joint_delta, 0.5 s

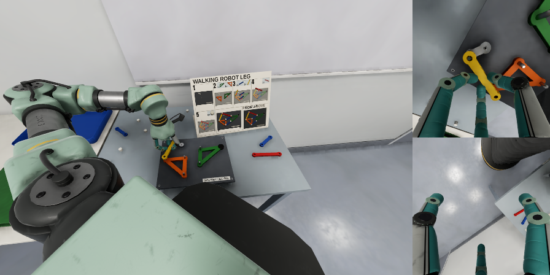R joints 116 59 -82 114 -122 145 128, 384 -303 349, 0 0 -100, 56 83 0, 142, tips 0 -82 147, 71 41 147, -71 41 147. L joints 78 84 -87 135 -129 102 -56, 304 379 95, 0 0 -100, 24 -97 0, 18, tips 0 21 147, 14 -8 145, -12 -7 146. Torso joints 351. Base. Head 33 50. Camera 89 42 581, 54 35 -76, 54 -84 0

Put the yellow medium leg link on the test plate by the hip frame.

L475495488494486467518485t500495498i501502500m502503499 B500500500
